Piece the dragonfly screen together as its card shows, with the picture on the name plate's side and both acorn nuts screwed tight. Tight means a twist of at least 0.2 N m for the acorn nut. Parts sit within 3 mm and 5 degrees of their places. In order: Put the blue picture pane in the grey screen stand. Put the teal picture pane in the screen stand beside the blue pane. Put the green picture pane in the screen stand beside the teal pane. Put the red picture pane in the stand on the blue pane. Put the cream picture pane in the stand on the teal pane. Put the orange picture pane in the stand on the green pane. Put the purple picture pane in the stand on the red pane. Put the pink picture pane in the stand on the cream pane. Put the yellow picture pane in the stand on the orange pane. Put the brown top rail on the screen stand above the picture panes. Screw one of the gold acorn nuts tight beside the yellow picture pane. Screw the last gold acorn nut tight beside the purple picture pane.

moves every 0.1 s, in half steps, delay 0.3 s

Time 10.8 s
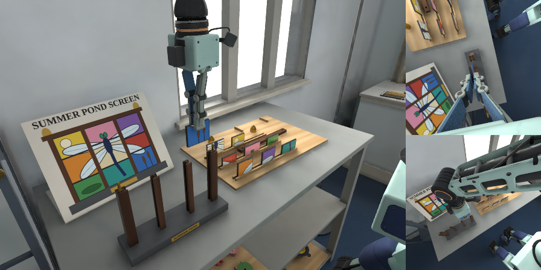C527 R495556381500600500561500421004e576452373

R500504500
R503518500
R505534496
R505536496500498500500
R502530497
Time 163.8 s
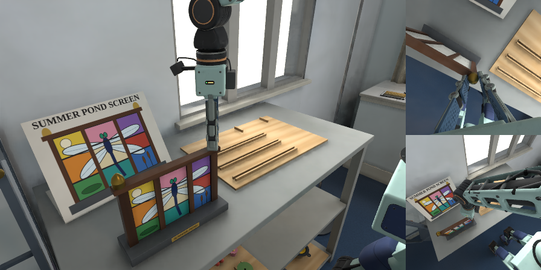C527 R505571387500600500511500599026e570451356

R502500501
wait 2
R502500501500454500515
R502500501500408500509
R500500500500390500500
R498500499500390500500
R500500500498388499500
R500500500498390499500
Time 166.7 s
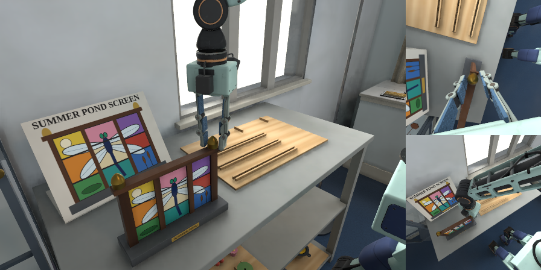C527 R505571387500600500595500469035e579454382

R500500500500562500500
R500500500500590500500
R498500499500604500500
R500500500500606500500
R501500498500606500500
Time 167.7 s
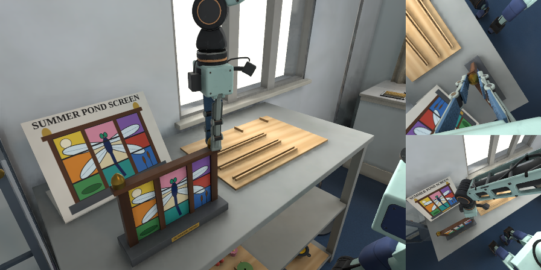C527 R505571387500600500523500403025e576452374

R502500501500608500500
R502500501500606500500e497498488
R502500501501606498500
R502500504501598498500
R502500504501560498500
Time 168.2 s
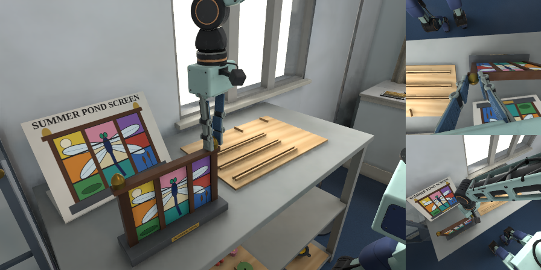C527 R505571387500600499430499429025e575452369

R503500502501522498500
hold
hold
R503500502500520500500
R503500502500540500500
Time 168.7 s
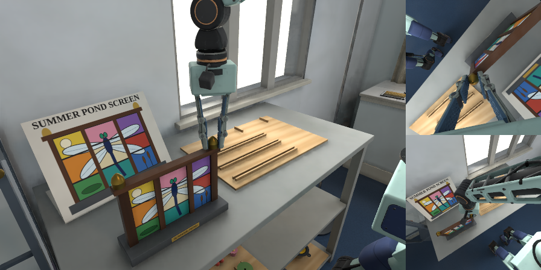C527 R505571387499600499401499488025e574451366

R503500502501546498500
R503500502501546498500
R503500502501546498500
R505500504501548498500
R505500504501546498500
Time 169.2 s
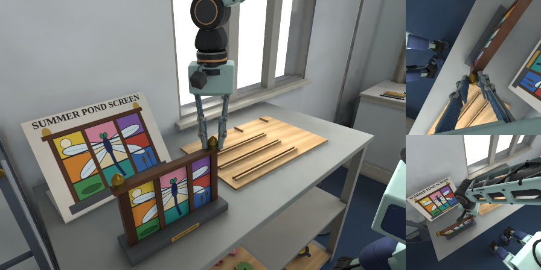C527 R505571386499600499401499512025e573451365

R505500504501546498500
R505500504501548498500
R505500504501548498500
R505500504501548498500
R505500504501546498500
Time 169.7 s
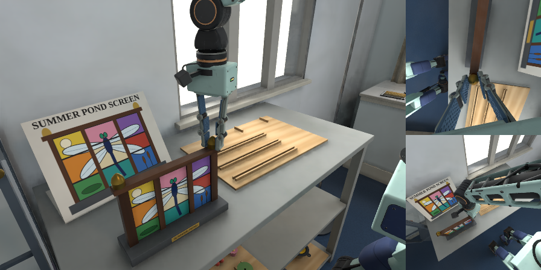C527 R504571387499600499415500553025e572451362

R505500504501536498500
R505500504501524498500
R500500500500492500500
hold
hold
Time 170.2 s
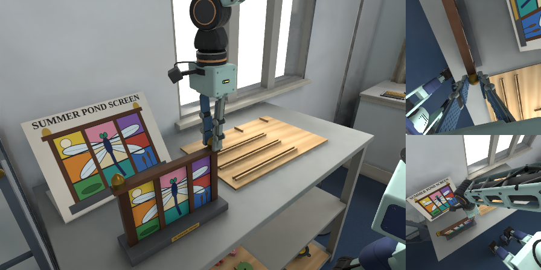C527 R504571387499600500443500582025e572451360

hold
hold
R500500500500524500500
R500500500500546500500
R500500500500536500500
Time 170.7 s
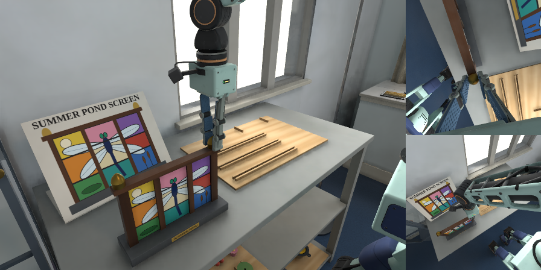C527 R505571387499600500441500580025e572451360

hold
hold
R500500500500504500524
hold
hold
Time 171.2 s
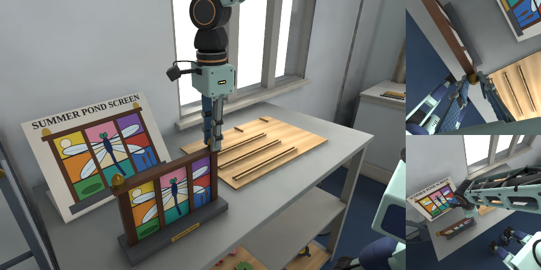C527 R504571387499600500459500591025e571451359

hold
hold
hold
R500496500
R500474500
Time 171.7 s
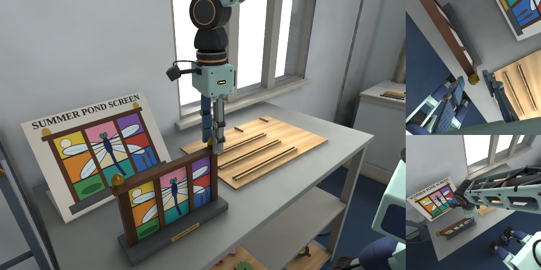C527 R504571387499600500460500592050e571451359

R504450498
R525432491
R546426483
R571438474
R583454468
R572470472
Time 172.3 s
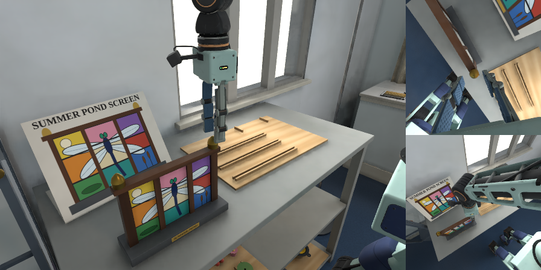C527 R507562386499600500460500592050e577448357

R550480481
R526492490
hold
hold
hold
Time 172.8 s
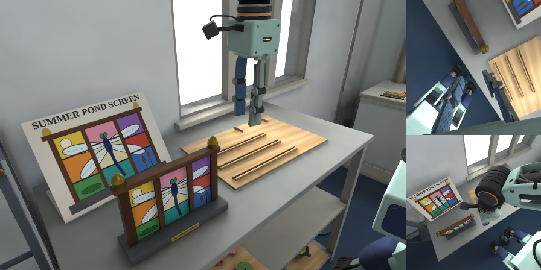C527 R525550379498600500460499592050e599442352

hold
hold
hold
hold
hold
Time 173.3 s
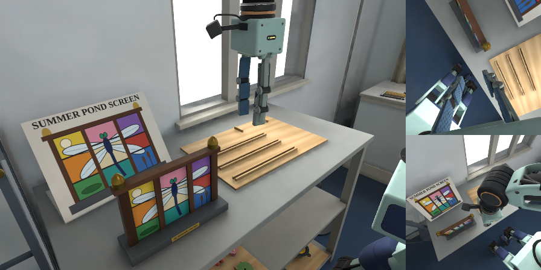C527 R526550379499600500460500592050e600442352

hold
hold
hold
hold
hold
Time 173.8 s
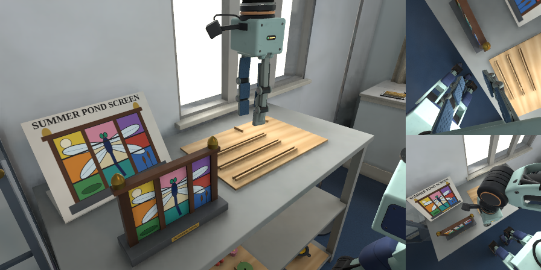C527 R526550379499600500460500592050e600442352

done
